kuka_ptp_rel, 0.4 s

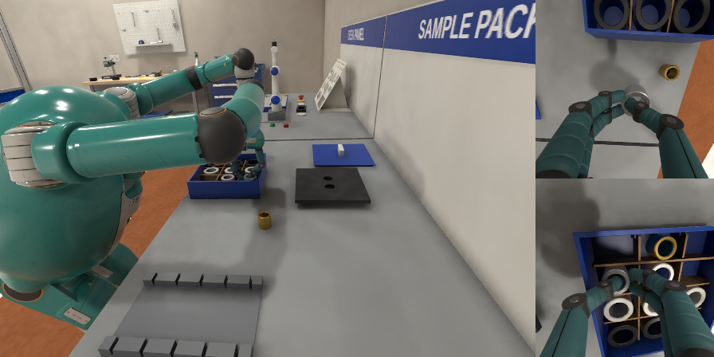R joints 114 44 -71 96 103 -93 -87, 461 -16 896, -14 4 -99, -96 25 14, 8, tips 0 -13 145, 12 13 146, -12 13 147. L joints 108 73 -59 103 -80 102 -137, 503 223 962, 0 0 -100, -97 26 0, 0, tips 0 8 144, 12 -7 146, -12 -6 146. Torso joints 381. Base. Camera 412 -782 1247, 13 89 -43, 98 -17 -5

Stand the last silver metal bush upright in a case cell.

R: PTP_REL {A1 0.57, A2 0.10, A3 0.46, A4 -0.36, A5 0.58, A6 -0.70, A7 -0.13}
R: GRIP(12.9)
R: SET_thumb({thumb_x 0.0, thumb_y -1.1, thumb_z 0.6})
L: PTP_REL {A1 0.10, A2 -0.25, A3 0.04, A4 0.62, A5 0.13, A6 -0.02, A7 0.89}
L: GRIP(0.3)
